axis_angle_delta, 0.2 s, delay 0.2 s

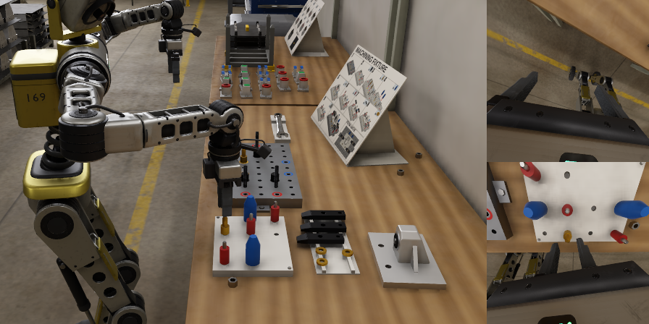R 333 -437 88, 0 0 -100, 0 -100 0, 34. L 322 321 182, 0 0 -100, 0 -100 0, 110. Base. Camera 100 -1516 690, 22 88 -41, 97 -24 2

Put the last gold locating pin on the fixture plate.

right position: 0.1 0.0 -3.5; rotation: 0.07 0.97 0.21 0.1
